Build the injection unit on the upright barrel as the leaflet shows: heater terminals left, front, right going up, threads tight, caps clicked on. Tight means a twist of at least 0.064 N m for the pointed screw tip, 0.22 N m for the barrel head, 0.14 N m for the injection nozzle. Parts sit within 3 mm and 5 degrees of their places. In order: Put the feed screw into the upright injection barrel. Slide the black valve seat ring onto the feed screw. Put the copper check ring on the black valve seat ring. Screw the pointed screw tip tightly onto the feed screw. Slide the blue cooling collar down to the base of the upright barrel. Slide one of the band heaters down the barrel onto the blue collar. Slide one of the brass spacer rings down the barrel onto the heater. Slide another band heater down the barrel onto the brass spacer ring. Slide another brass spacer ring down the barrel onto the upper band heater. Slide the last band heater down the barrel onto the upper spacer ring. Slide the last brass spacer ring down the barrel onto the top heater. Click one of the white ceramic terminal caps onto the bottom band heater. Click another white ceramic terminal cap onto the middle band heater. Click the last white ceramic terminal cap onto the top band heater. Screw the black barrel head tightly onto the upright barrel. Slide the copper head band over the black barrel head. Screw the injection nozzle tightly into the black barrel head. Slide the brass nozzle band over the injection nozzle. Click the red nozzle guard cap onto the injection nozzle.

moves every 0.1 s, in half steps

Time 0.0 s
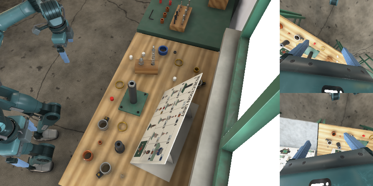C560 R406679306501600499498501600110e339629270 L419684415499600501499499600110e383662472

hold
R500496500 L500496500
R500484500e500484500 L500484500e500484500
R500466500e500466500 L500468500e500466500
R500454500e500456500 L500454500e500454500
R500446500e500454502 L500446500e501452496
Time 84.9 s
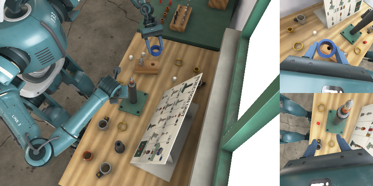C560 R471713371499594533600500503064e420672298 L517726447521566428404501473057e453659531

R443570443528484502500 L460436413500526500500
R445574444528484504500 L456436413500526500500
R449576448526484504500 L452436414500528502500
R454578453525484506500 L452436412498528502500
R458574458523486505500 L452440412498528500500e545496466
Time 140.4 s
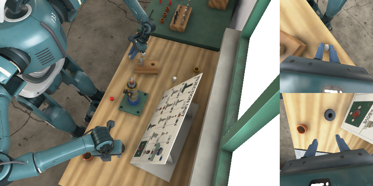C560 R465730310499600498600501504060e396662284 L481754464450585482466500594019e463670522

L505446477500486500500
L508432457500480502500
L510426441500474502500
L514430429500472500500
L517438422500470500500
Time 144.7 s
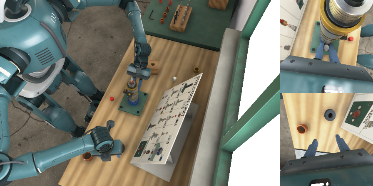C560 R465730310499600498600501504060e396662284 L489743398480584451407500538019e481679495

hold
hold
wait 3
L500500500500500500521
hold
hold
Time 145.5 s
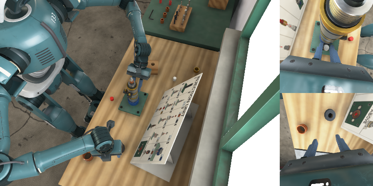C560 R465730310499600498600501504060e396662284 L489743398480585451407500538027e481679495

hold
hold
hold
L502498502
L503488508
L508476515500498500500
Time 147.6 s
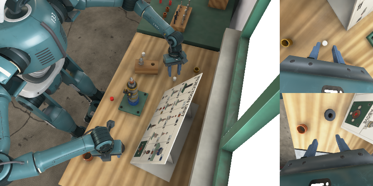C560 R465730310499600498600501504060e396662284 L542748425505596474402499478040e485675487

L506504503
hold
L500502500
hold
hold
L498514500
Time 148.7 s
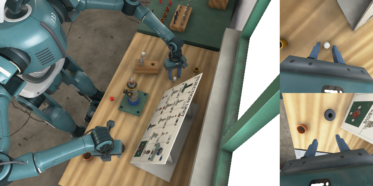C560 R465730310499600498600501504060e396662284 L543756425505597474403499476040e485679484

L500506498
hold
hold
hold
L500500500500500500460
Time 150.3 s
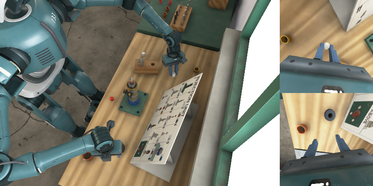C560 R465730310499600498600501504060e396662284 L539744424508596475404500471019e485673490

L441414475500486502500
L435418475500486502500
L429422474500486500500
L424430469500484500500
L418440466500484502500
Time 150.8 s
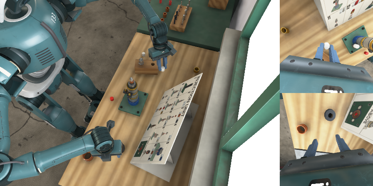C560 R465730310499600498600501504060e396662284 L522723417511596476409500459019e483664498

L412448467500484502500
L406456466500484502500
L402466464500482502500
L399480459500482500500
L401494460500480500500e518496458
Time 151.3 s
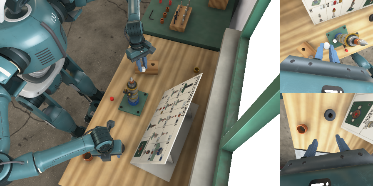C560 R465730310499600498600501504060e396662284 L497712408515596478417500445019e485661495

L401510460500480502500
L405528458500480502500
L423546463500480502500
L446560470500482500500
L470560482500488500500
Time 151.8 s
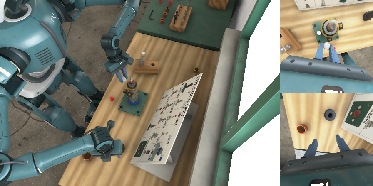C560 R465730310499600498600501504060e396662284 L475721398518596481428500431019e489667480

L487550490500494500500
L497534495500496502500
L498520498
L498512498
hold
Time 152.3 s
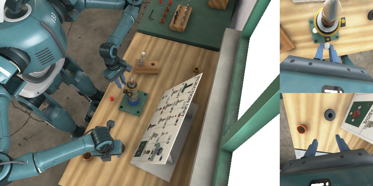C560 R465730310499600498600501504060e396662284 L473729396518597481430499428019e489673477

hold
hold
L502498498
L505498495
L507498493
L507498493
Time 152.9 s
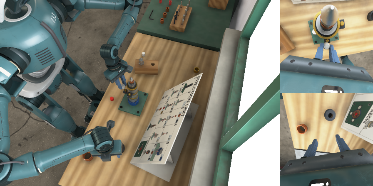C560 R465730310499600498600501504060e396662284 L474729395518597481430499428019e489672476

L509500493
L509500491
L507500491
L507502491
L505504493
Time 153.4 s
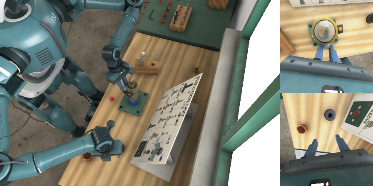C560 R465730310499600498600501504060e396662284 L476729393518597481430499428019e489672475

L503508496
L500510500
L498510500
L500508500
L498508500500500500500
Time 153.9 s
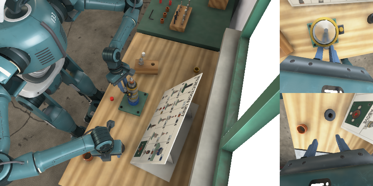C560 R465730310499600498600501504060e396662284 L476732393518596481430499428019e489673474

L500508502
L500510502
L500510502
L500510502
hold
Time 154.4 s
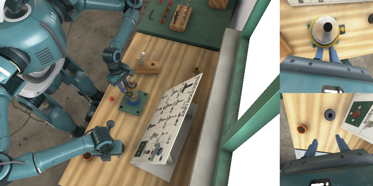C560 R465730310499600498600501504060e396662284 L476733393519596481430499428019e488674475

L500500500500500500500
hold
hold
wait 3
L500500500500500500521
hold
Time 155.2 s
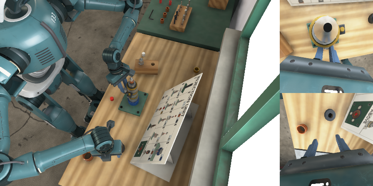C560 R465730310499600498600501504060e396662284 L476733393519596481430499428019e488674475

hold
L500500500
hold
hold
L500498502
L498486502
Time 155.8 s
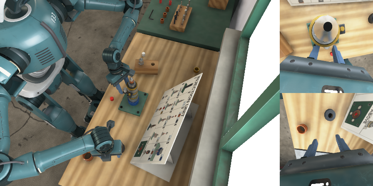C560 R465730310499600498600501504060e396662284 L476733393519596481430499428040e488674475

L495472505502498500500
L497456520502492500500
L502448541500486500500
L512450568500480500500
L523462592500474500500
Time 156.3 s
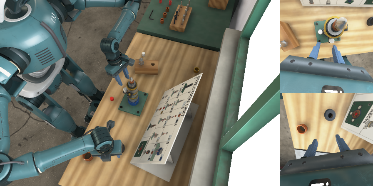C560 R465730310499600498600501504060e396662284 L477722401521596483437500422040e488669482

L531478607500474500500
L533492612500476502500
L533504612500476502500e439478613
L533512606502476500500e437474600
L533524606502476498500
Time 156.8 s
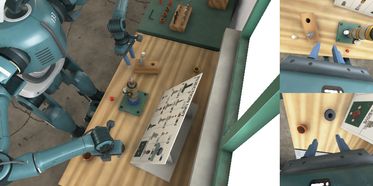C560 R465730310499600498600501504060e396662284 L485720430523596488457499410040e475663511

L532534604500476500500
L530542603500478500500
L534546602502478500500
L529554593502478500500
L526560585500478500500
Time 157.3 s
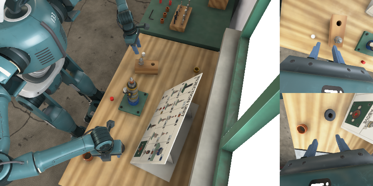C560 R465730310499600498600501504060e396662284 L494731456525597493477499403040e457659529

L524562572500480500500
L520562557500482500500
L515550536500486498500
L509538521500490498500
L505524509500494500500
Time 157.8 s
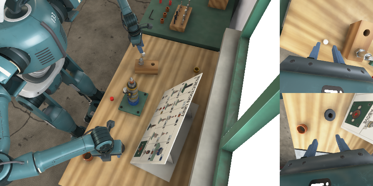C560 R465730310499600498600501504060e396662284 L499746470526596497491499400040e453660531

L504516503500496500500
L502508500
hold
hold
hold
L500514498
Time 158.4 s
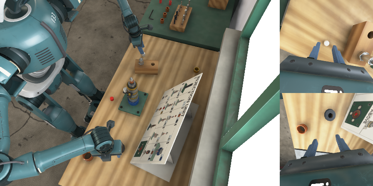C560 R465730310499600498600501504060e396662284 L499748470526596497493499400040e454660530

L502528498
L502538498
L502536500
L502526500
L502514498
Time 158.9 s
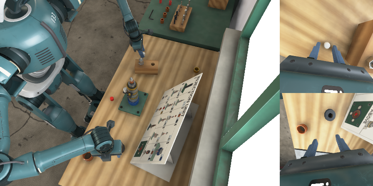C560 R465730310499600498600501504060e396662284 L500756470526596497493499400040e456664528

hold
hold
hold
L500500500500500500460
hold
hold
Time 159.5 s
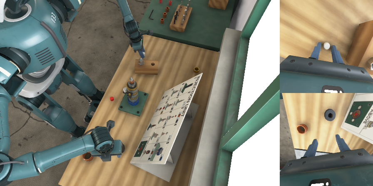C560 R465730310499600498600501504060e396662284 L500757470526596497493499400035e457664528

hold
hold
hold
L500492500
L500478500
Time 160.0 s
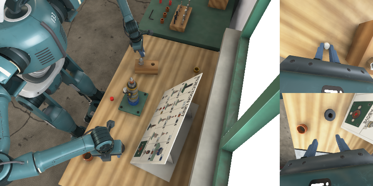C560 R465730310499600498600501504060e396662284 L500757470526596497493499400019e456664528

L500458500
L501436496
L495418491
L488406486500498500500
L483398479
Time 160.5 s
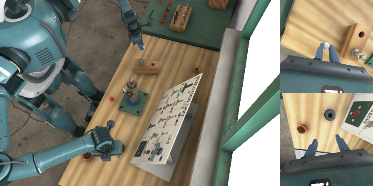C560 R465730310499600498600501504060e396662284 L499741469527596497493499400019e452658532

L480398473502496500500
L477402462502496502500
L477404452500496502500
Re502500500 L475408446500494500500e540494477
L472416441500492500500
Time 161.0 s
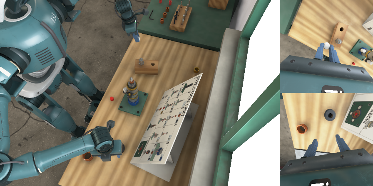C560 R465730310499600498600501504060e396662284 L493712458527596499497499400019e455656530

L471424435500492500500
L473426423500490502500
L476432416500488502500
L474444411500486500500e591482398
Re502498500 L471456405500484500500e583464389
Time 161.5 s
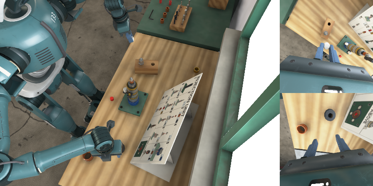C560 R465730310499600498600501504060e396662284 L485693438526596501507499400019e476654511

L470468401500482500500e570444381
L472480399500480500500e552430378
L477488396500478500500e538432376
L481502394498474500500e528462375
L485516393498472502500e518476377
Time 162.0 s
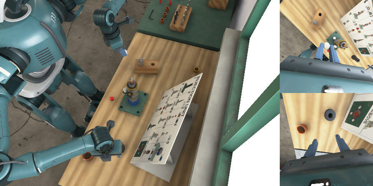C560 R465730310499600498600501504060e396662284 L479689410526596507527500404019e490639478

L491530396498472502500e507482382
L498540401498472500500e499496391
L503552406498468500500
L509564410498466500500
L509570424498468500500
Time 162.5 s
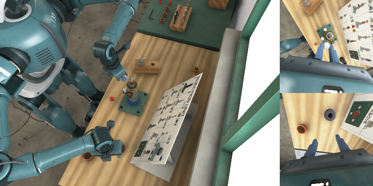C560 R465730310499600498600501504060e396662284 L478700384522596514553500415019e489640448

L508572443498472500500
L507566463498476500500
L506552485498482500500
L505538497498488500500
L502522500
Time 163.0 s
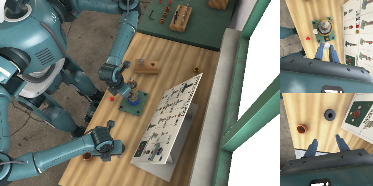C560 R465730310499600498600501504060e396662284 L480715376520596518568500427019e488649438

L500512502500498500500
hold
hold
hold
L502500500
L506502503
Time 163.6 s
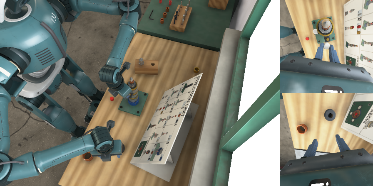C560 R465730310499600498600501504060e396662283 L480717376519596518569499428019e488650438

L507502507
L507502509
L507502509
L507502507
L507502507
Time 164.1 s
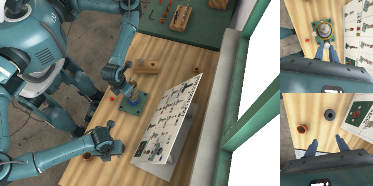C560 R465730310499600498600501504060e396662283 L482717378519597518569499428019e489650440

L507502507
L505506507
L504510503
L502510500
L500508500
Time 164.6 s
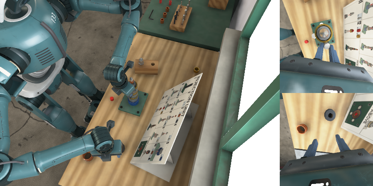C560 R465730310499600498600501504060e396662283 L483719379519596518569499428019e489651442

L498506500
L500506500
L500508500
L500512500
L500512500
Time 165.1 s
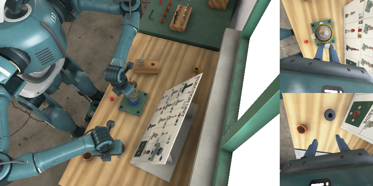C560 R465730310499600498600501504060e396662283 L483721379519596518569499428019e489652441

L500510502
L500508502
hold
hold
L500500500
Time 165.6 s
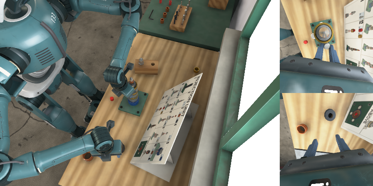C560 R465730310499600498600501504060e396662283 L483722379520596518569499428019e489653441

hold
hold
hold
R500500500500500500495 L500500500500500500522
hold
hold
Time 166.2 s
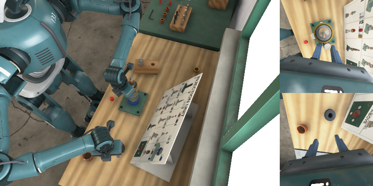C560 R465730310499600498600501504055e396662284 L483722379520596518569499428034e489653441

hold
hold
hold
R501500504500498500500 L500496498
R508500515500492500500 L497488495
R514506532500486500500 L493472493
